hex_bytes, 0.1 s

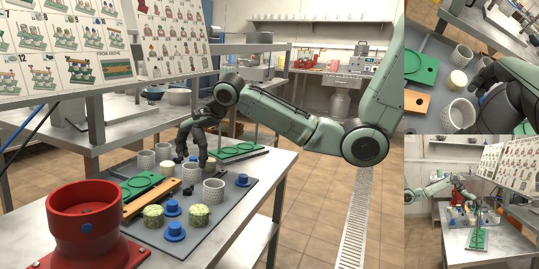R -18 355 844, 0 100 0, -63 0 78, 75, tips 20 9 149, 31 103 150, 8 103 150, -13 49 79. Base. Camera 442, 1 31 95, 100 -4 0

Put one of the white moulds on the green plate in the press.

8087F484180080080058A800800800800800800800800800800800800800800800
